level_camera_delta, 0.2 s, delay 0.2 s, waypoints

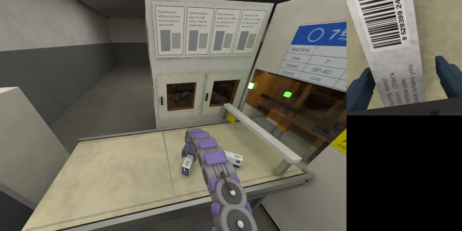R 133 835 620, 0 100 -1, -93 1 36, 94. Base. Head -1 33. Camera 894, 0 55 84, 100 0 0

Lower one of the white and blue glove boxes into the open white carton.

R499508500501499500500 B500501500
